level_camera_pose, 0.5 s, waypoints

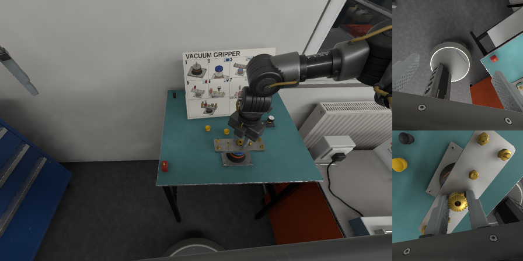R 167 529 373, 0 100 0, 72 0 -70, 27. L -368 208 234, 0 100 0, 74 0 67, 110. Base. Camera 628, 0 78 63, 100 0 0
R542632343500600500572500430027 L408552309500600500574500567110 B500500500

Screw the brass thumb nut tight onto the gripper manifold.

R541632343500600501471501404000 L408552308501600500574500567110
